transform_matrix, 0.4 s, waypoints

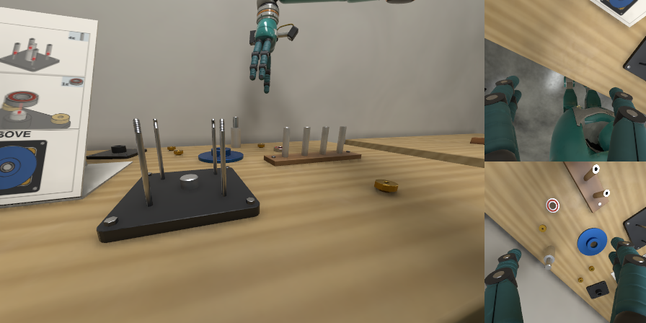R 522 -436 204, -1 8 -100, -53 84 7, 126, tips 0 -75 146, 12 74 147, -12 74 147. L 330 149 178, 0 0 -100, 0 -100 0, 126, tips 0 75 145, 12 -74 147, -12 -74 147. Base. Camera 170 -60 101, 74 -62 -26, -65 -76 0
right matrix: -0.846 -0.534 -0.007 0.522 -0.532 0.843 0.083 -0.436 -0.038 0.074 -0.997 0.204; gripper: 0.126; thumb: 0.000 -0.075 0.146; index: 0.012 0.074 0.147; middle: -0.012 0.074 0.147
left matrix: 1.000 0.000 0.000 0.330 0.000 -1.000 0.001 0.149 0.000 -0.001 -1.000 0.178; gripper: 0.126; thumb: 0.000 0.075 0.145; index: 0.012 -0.074 0.147; middle: -0.012 -0.074 0.147
base: 0.000 0.000 0.000

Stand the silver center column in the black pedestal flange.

right matrix: -0.819 -0.574 -0.004 0.537 -0.574 0.819 0.002 -0.426 0.002 0.004 -1.000 0.222
left matrix: 1.000 0.000 0.000 0.331 0.000 -1.000 0.000 0.149 0.000 0.000 -1.000 0.178
